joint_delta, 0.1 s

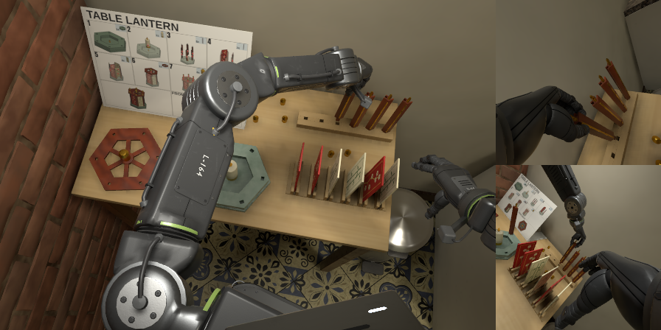R joints 112 53 -131 127 44 -30 71, 464 -113 309, 3 18 -98, 84 53 12, 81, tips 13 -10 103, 18 89 104, 3 90 105, -11 90 102, -24 88 86. L joints 88 16 -122 58 81 -29 40, 684 85 205, -1 0 -100, -95 31 1, 10, tips 13 -26 105, 20 -51 105, 6 -48 105, -8 -34 53, -18 -33 48. Torso joints 880. Base. Camera 117 97 1063, 31 15 -94, 42 -91 0

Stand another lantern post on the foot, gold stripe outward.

Rt500500500i500500500m500500500r500500500l500500500 L501502499503498500503496t500498500i500500500m500502500r500500500l500500500 B500500500
